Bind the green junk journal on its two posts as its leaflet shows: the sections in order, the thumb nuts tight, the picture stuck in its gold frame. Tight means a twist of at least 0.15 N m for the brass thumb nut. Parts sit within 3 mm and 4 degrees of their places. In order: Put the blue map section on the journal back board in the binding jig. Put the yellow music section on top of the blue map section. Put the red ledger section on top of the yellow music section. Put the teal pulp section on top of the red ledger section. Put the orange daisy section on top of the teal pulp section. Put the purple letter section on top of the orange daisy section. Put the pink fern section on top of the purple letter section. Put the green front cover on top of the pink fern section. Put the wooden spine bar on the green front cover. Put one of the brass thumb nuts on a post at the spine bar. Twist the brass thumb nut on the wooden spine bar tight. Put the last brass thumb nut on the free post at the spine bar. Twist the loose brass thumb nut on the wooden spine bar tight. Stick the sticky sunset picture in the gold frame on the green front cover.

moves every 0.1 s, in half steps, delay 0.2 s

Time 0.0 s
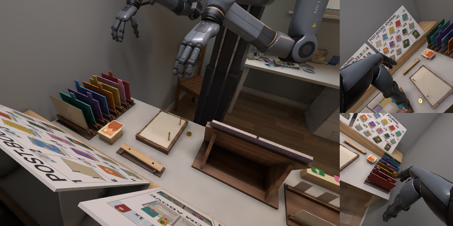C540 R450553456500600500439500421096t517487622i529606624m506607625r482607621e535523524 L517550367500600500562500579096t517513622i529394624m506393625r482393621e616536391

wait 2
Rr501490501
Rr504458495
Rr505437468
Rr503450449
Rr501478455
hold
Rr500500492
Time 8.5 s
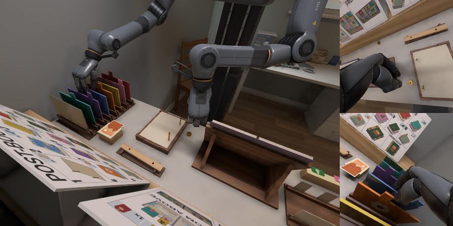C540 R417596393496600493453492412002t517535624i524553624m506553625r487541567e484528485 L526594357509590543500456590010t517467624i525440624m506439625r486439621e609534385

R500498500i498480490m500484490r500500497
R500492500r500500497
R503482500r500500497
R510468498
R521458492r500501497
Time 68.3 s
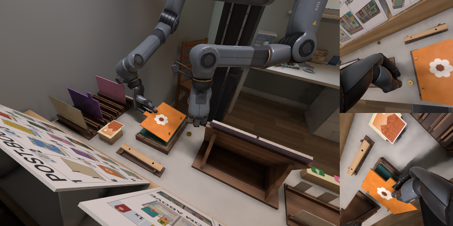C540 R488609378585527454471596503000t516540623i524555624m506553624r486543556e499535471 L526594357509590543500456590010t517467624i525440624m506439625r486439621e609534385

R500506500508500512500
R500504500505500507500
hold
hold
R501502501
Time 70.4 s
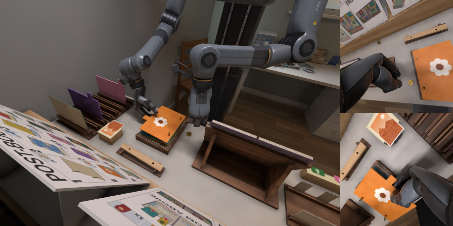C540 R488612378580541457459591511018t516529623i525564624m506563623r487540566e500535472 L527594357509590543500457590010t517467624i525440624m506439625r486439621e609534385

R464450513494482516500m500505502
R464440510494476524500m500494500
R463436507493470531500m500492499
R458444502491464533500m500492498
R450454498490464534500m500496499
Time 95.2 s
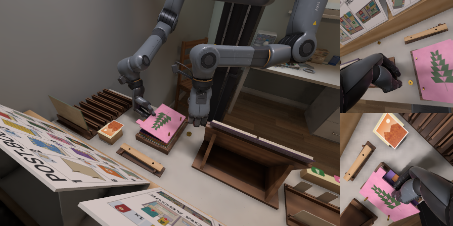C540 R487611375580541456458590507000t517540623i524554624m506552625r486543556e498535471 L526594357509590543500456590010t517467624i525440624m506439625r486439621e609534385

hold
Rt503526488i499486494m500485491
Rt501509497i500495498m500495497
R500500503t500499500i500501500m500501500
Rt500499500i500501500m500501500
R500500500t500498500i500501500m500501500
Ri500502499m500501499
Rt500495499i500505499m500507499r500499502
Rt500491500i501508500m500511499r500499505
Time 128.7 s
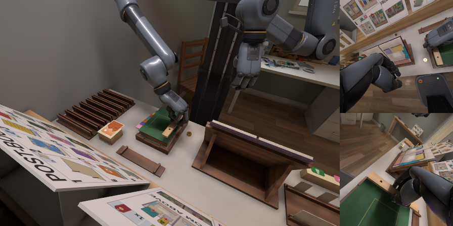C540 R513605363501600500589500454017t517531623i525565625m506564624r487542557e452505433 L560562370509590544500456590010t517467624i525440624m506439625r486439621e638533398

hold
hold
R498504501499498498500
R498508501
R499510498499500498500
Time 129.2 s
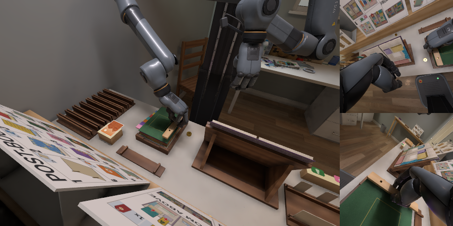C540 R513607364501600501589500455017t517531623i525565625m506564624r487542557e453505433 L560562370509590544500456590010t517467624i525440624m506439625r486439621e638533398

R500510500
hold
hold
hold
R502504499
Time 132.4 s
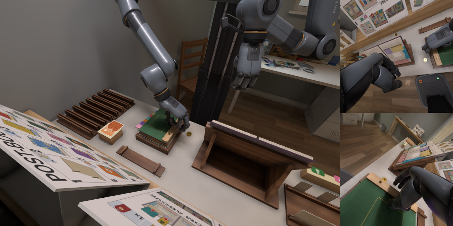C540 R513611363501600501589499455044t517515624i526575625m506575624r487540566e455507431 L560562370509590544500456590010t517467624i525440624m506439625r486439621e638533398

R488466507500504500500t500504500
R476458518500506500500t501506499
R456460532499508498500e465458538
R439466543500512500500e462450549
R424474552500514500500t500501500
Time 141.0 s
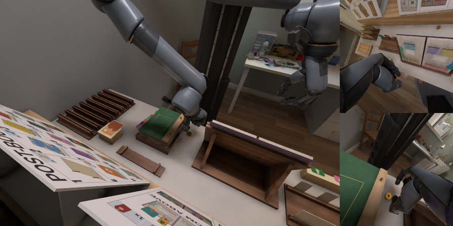C540 R530617367501600500568499573019t517522608i526571609m506544575r487540567e459504368 L594562350488590543458456580010t517467624i525440624m506439625r486439621e650534412

R502522496
R502534494
R500544494
R500544498
R500536500
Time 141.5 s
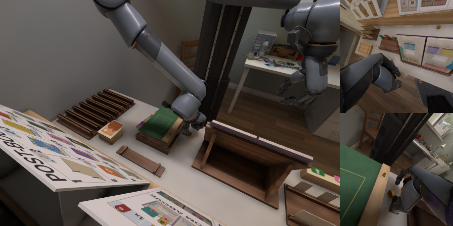C540 R530622366501600500568499573019t517522608i526571609m506544575r487540567e462507367 L594562350488590543458456580010t517467624i525440624m506439625r486439621e650534412

R500524500
R498514500
R500506500
hold
hold
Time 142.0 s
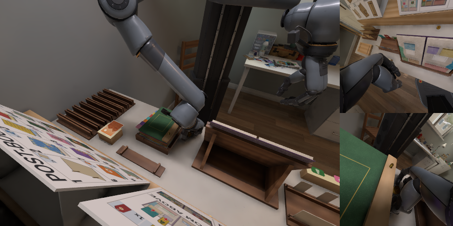C540 R530630366501600500568499573019t517521607i526570609m506544575r487540567e466512368 L594562350488590543458456580010t517467624i525440624m506439625r486439621e650534412

Rt500505500i499495500
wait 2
Ri499495500
Rt500502500
R498502500t500502500i499495500
Rt500500501i500500501
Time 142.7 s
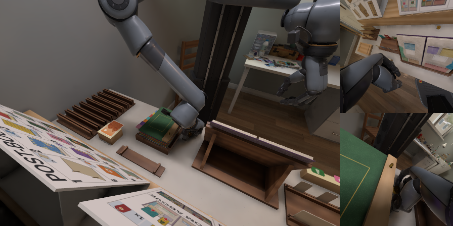C540 R531630366501600500568499573012t517526607i526565609m506544575r487540567e466512368 L594562350488590543458456580010t517467624i525440624m506439625r486439621e650534412

Rt500501499i500499499m500500499
Rt501503499i500497498m500500497r500500497
R500500500t501505498i500495497
R500494500t501504499i500495498m500500497r500500497
R498486500t501505499i500494498m500500497r500500497
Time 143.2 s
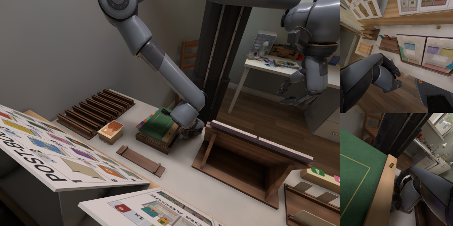C540 R530630366501600500568499573009t517527607i525562608m506544574r487540566e466512368 L594562350488590543458456580010t517467624i525440624m506439625r486439621e650534412

R498478500m500500497r500500497
R500470500m500500497r500500497
R502464498t501505498m500500497r500500497
R502460500
R500468500m500500497r500501498e485476493
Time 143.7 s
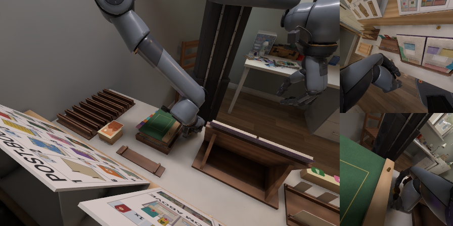C540 R530625366501600500568500573008t517529607i525561608m506544569r487540561e464510368 L594562350488590543458456580010t517467624i525440624m506439625r486439621e650534412

R498484500
R500496500
Rm500501498r500501499
hold
R498498498500504500500
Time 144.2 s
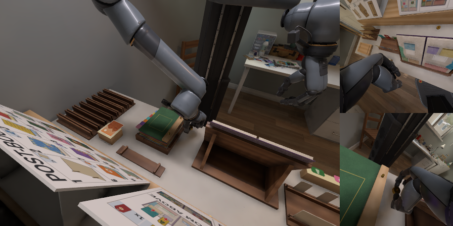C540 R530619365501600500568499573007t517529607i525561608m506544564r487542558e461505367 L594562350488590543458456580010t517467624i525440624m506439625r486439621e650534412

R492494495500510500500
R483490489500520500500
R473484484500530500500
R462478479500540500500
R456474475500550500500
R454472471500554500500
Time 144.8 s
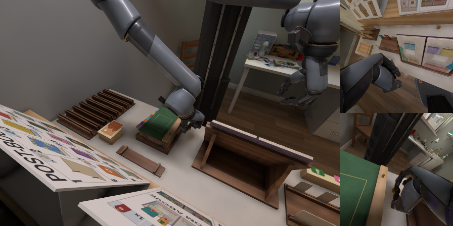C540 R527617363501600500578500563008t517529607i525561608m506545563r487542557e457502370 L594562350488590543458456580010t517467624i525440624m506439625r486439621e650534412

R454472471500554500500
R454474471500554500500
R452476471500552500500
R456482475500546500500
R467490480500538500500
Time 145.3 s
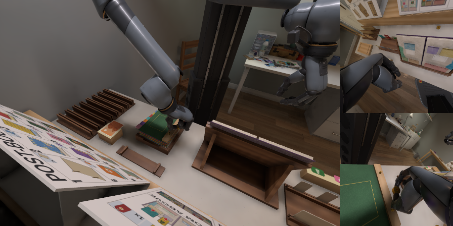C540 R514609355500600500598500518008t517529607i525561608m506545563r487542557e447490378 L594562350488590543458456580010t517467624i525440624m506439625r486439621e650534412

R479500487500526498500
R489506491500514500500
R496506496500506500500
R500502498498502500500
hold
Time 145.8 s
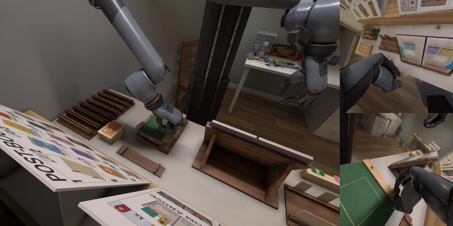C540 R506607351500600500599500487008t517529607i525561608m506545563r487542557e444485382 L594562350488590543458456580010t517467624i525440624m506439625r486439621e650534412

R500500502
hold
R500502500
R500508500
R498512500
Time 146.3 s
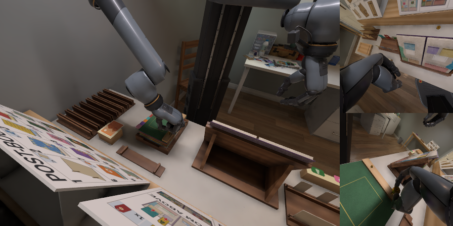C540 R506608350500600499599500486008t517529607i525561608m506545563r487542557e444485382 L594562350488590543458456580010t517467624i525440624m506439625r486439621e650534412

R498512500
R498508500
R500504500
hold
hold
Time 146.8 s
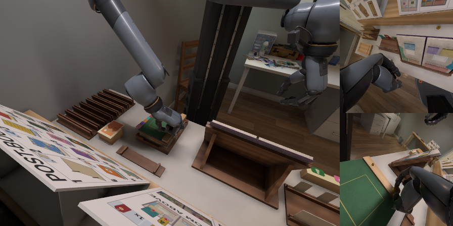C540 R506610350500600499599500486008t517529607i525561608m506545563r487542557e445487382 L594562350488590543458456580010t517467624i525440624m506439625r486439621e650534412

R500500500
R500502498
R500504498
R500506500
R500506500
R500506500
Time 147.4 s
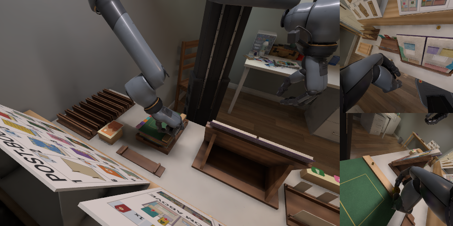C540 R506611350500600499599499486008t517529607i525561608m506545563r487542557e445488382 L594562350488590543458456580010t517467624i525440624m506439625r486439621e650534412

hold
hold
hold
Rt501502499i500497499
Rt501500500i500499500
Rt500499500i500501500
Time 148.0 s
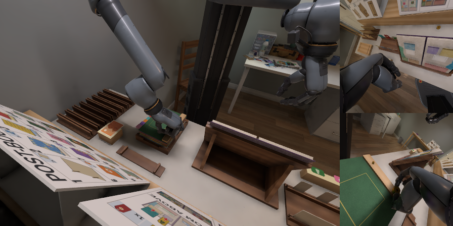C540 R506612350500600499599500486008t517529607i525561608m506545563r487542557e446489382 L594562350488590543458456580010t517467624i525440624m506439625r486439621e650534412

Rt500498500i500501500
Rt500497500i500502499
Rt500497500i500503499
Rt500495500i500507500m500499504r500499503
Rt500497500i500505500m500500506r500499505
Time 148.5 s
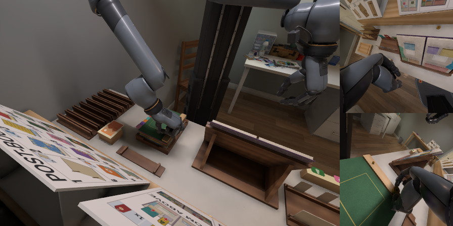C540 R506612350500600499599500486011t517527607i525564609m506545563r487542557e446489382 L594562350488590543458456580010t517467624i525440624m506439625r486439621e650534412

Rm500500506r500499505
Ri500501500m500500506r500499506
Rm500500505
Rm500499504r500500503
hold
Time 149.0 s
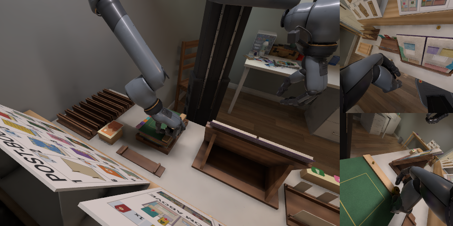C540 R506612350500600499599500486018t517523607i526570608m506544571r487540564e446489382 L594562350488590543458456580010t517467624i525440624m506439625r486439621e650534412

R500498500m500500501r500500501
R500490500
R500480500e495480492
R500472500
R502468498
R502474500
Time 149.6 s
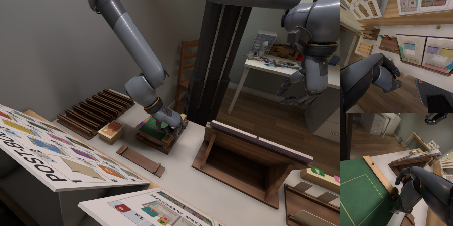C540 R506610350500600499599500486018t517523607i526570609m506544575r487540567e445487382 L594562350488590543458456580010t517467624i525440624m506439625r486439621e650534412

hold
R500498500
R500500500
hold
hold
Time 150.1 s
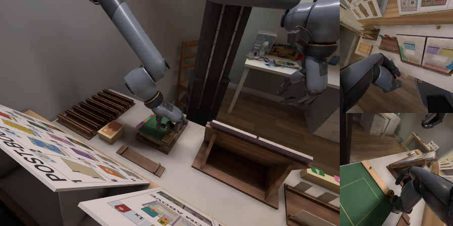C540 R506605350500600499599500486018t517523607i526570609m506544575r487540567e444483382 L594562350488590543458456580010t517467624i525440624m506439625r486439621e650534412

Rt501500501i500501502m500500501
Rt500494508i500508510m500501512
Rt500482515i502522516m500515534
Rt500474514i502529512m500537545
Rt500472506i502522504m500557535
Rm500541516
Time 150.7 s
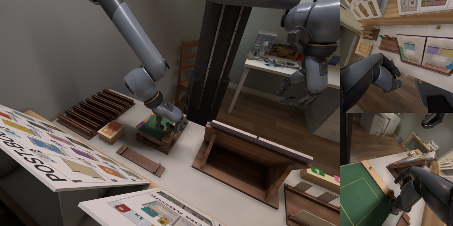C540 R506605350500600499599500486041t517511620i527587623m506550600r487540567e444483382 L594562350488590543458456580010t517467624i525440624m506439625r486439621e650534412

Ri501506498m500526501
Rt500497499m500512499
Ri500503499
Re499504508
Re498514524
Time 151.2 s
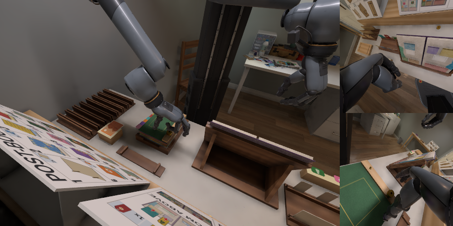C540 R506605350500600499599500486096t516488622i529606623m506605625r487540567e444483382 L594562350488590543458456580010t517467624i525440624m506439625r486439621e650534412

Re497522540
Re499526546
Re501528548
Re504532552
Re508534554
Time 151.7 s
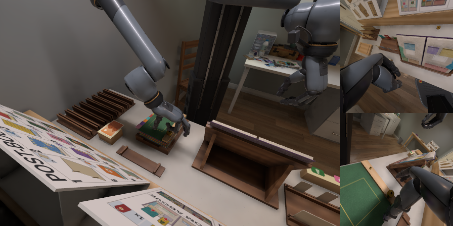C540 R506605350500600500599500486096t516488622i529606623m506607625r487540567e443487389 L594562349488590543458456580010t517467624i525440624m506439625r486439621e650534412

Re512536555
Re518540559
Re522544561
R500500500e528548560
Re536550560
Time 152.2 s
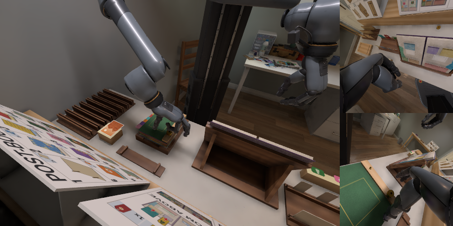C540 R506605350501600500599499486096t516488622i529606623m506607625r487540567e446496404 L594562349488590543458456580010t517467624i525440624m506439625r486439621e650533412

Re544550559
Re552552555
Re545542541
hold
hold
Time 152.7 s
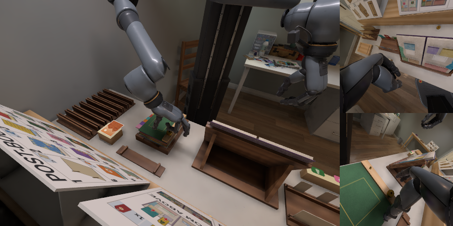C540 R506605350501600499599499486096t516488622i529606623m506607625r487540567e456509420 L594562350488590543458456580010t517467624i525440624m506439625r486439621e650533412

hold
R496502506500488500500t500509502i499492502m500497500
R497502512500472500500t500514502i499487502m500492500
R499500510500448500500t500516501i499485501m500489500
R498500504500426500500t500512500i499489500m500489500e487506431
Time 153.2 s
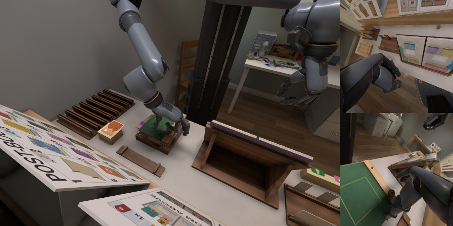C540 R506605351500600499599500490096t517489622i529604624m506606625r487540567e459511422 L594562350488590543458456580010t517467624i525440624m506439625r486439621e650533412

R498500500502406500500t500510500i499490500m500489500e494510412
R498500498502392500500t500512500i499489500m500489500e499510402
R498498496500386500500t500515500i499489500m500488500e507510403
R498498498500386502500t500512500i499489500m500488500
R500502500500386502500t500509500i499489500m500488500
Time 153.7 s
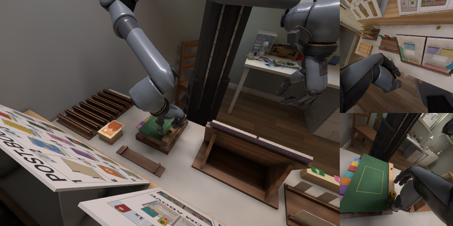C540 R505605352501600499573500568055t517513624i527582625m506587625r487540567e456512403 L594562349488590543458456580010t517467624i525440624m506439625r486439621e650533412

R500508498500386502500t500501500i499494500m500488500
R500510498500386502500t500502500i500496500m500494500
R500510498500388502500t500499500m500499500
R502508498500396500500t501505499i500496499m500499499r500500499
R504508498500412500500t500502500i500500499m500498500r500500501
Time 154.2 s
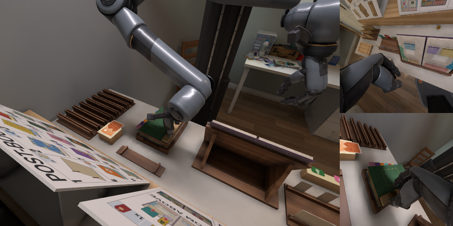C540 R505607351501600500476500597032t517522624i526570625m506571625r487540567e461514383 L594562350488590543458456580010t517467624i525440624m506439625r486439621e650533412

R504504500500438502500i500501500r500500501
R502500500500462500500e500488474
R500500500500482500500e496486478
Rr500500499
hold
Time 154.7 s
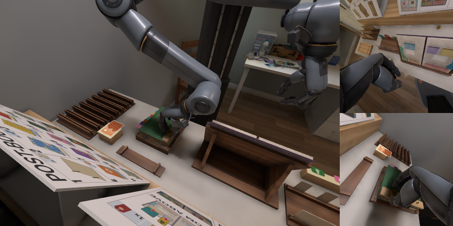C540 R505608351500600501424500565029t517524624i526570625m506570625r487540567e463513374 L594562350488590543458456580010t517467624i525440624m506439625r486439621e650533412

hold
Rt500503500i500497500m500496500
Rt500506500i499495500m500494500
R500500498i499495500m500494500
Rt500503500i499494500m500494500
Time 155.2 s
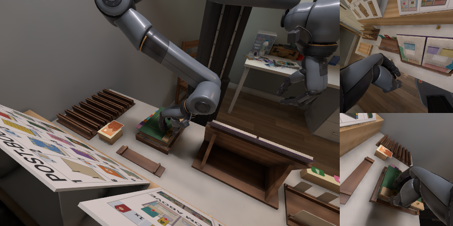C540 R505608351500600501424500565025t517526624i525568625m506567625r487540566e463512373 L594562350488590543458456580010t517467624i525440624m506439625r486439621e650534412

Ri500499499m500499499
Rt501505498i500499499m500498498
Rt501510497i500498499m500497498r500500497
Rt501508498
Rr500500497
R498500502500506500500t501508498m500496499r500500497
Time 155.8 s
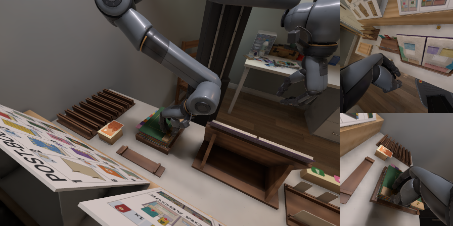C540 R505608351500600501424500565017t517529624i525563624m506562624r487540566e463512373 L594562350488590543458456580010t517467624i525440624m506439625r486439621e650534412

R498500502500516500500t501509498i500498500r500500497
R496500502500530500500r500500497
R496500502500544500500i500498499r500500497
R496500502500560500500t501511497i500497499m500495498
R498500502500574500500r500501498
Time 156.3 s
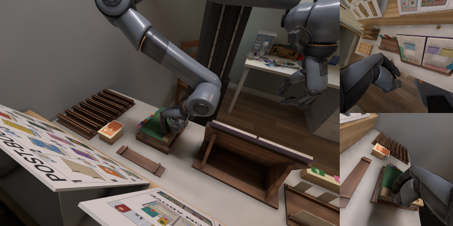C540 R505608351501600500432500573015t516530623i525561624m506562624r487540561e463513374 L594562350488590543458456580010t517467624i525440624m506439625r486439621e650534412

R498500502500586500500
R498502504500594500500r500501499
R498500504500598500500r500501499
R498500502502598500500
R500500502502596500500
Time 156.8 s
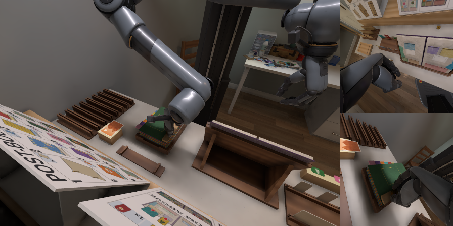C540 R505608351500600500497500600014t516530623i525560624m506562624r487541558e460513381 L594562349488590543458456580010t517467624i525440624m506439625r486439621e650534412

R500500504500596500500
R500502504498598498500
R500502502498598498500e488490583
R500500502500598500500
R502502502500598500500
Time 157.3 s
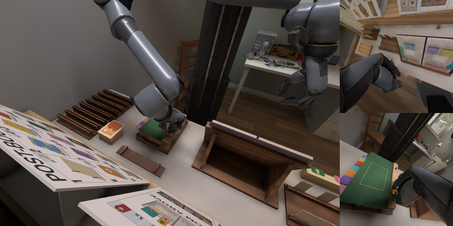C540 R505608352500600500577500564014t516531623i525560624m506562624r487542557e454510396 L594562349488589543458456580010t517467624i525440624m506439625r486439621e650534412

R502502502500596500500t503510498r500501499
R502500500498596500500
R502500500498590500500e537508600
R502500500498582500500e559522602
R502500500498568500500e571526591
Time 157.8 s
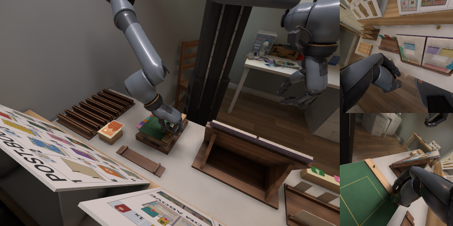C540 R506608352500600501598500479014t516531623i525561624m506562624r486543556e455508419 L594562350488590543458456580010t517467624i525440624m506439625r486439621e650533412

R502500500498554500500
R502502500500538500500
R502502500500522500500
R500502500498510500500
hold
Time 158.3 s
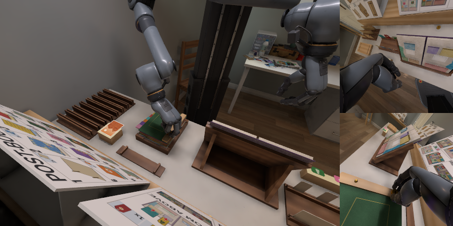C540 R506608352501600500570500429014t517532623i525561624m506562624r486543556e471513440 L594562350488590543458456580010t517467624i525440624m506439625r486439621e650533412

hold
R500502502500488502500t501506498m500496499
R500502502500474502500t500502500i500499500m500499500
R500502502500450500500t500499500i500501500m500501500
R498502502502428498500t500499500i500501500e407464398
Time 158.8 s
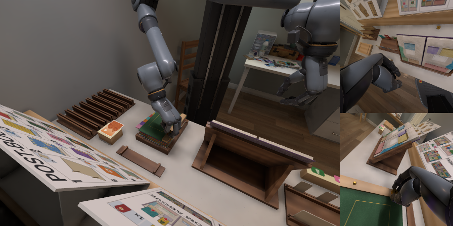C540 R506608352500600499570499428014t517532623i525561624m506562624r486543556e472514441 L594562350488590543458456580010t517467624i525440624m506439625r486439621e650533412

R496502500502410500500t500499500i500502500m500502500e426470383
R498500500500398500500t500497500i500502500m500502500e452484381
R498498498500392500500t500494500i500505500m500505500r500499502e476498389
R498498498502390498500t500495500i501505500m500505499r500499505e495512398
R500496498502390498500r500499505
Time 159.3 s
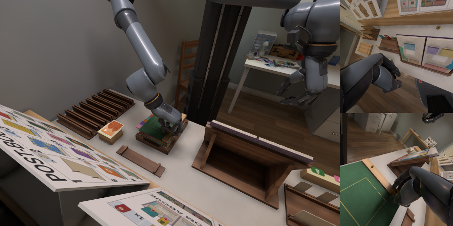C540 R506609352500600499599500490019t517529624i525564624m506565625r486543556e453507416 L594562349488590543458456580010t517467624i525440624m506439625r486439621e650533412

R500496498500390500500m500501500r500499505
R500498496500390500500m500499500r500499505
R500500496502390502500r500499505
R502500496500390502500m500499500
R502498496500390500500
